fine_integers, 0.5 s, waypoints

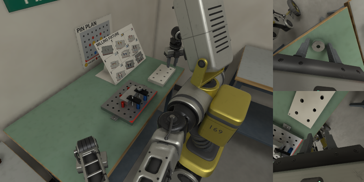R 311 -312 157, 0 0 -100, -60 -80 0, 36. L 254 411 17, 0 0 -100, 65 76 0, 51. Base. Camera -36 541 740, 43 -60 -67, -80 -60 2
31098,-31214,15743,29807,-9873,-5,3611,25371,41114,1734,-10879,-29446,-26,5081,0,0,0

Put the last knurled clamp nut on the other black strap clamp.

31100,-31211,15743,29807,-9871,-5,3612,25718,40024,2427,-10750,-29493,-25,2523,0,-1,1
